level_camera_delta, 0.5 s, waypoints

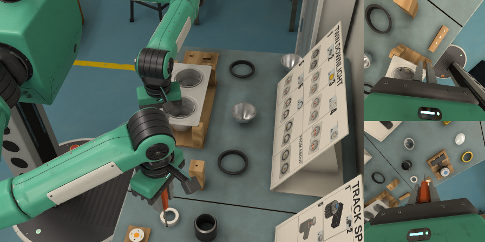R -90 805 513, 0 100 0, -56 0 -83, 25. L -112 938 852, 0 100 1, -99 0 -15, 9. Base. Camera 1868, -5 74 67, 100 6 0

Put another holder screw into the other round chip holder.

R500500500500500500475 L471555450500499500501 B500500500
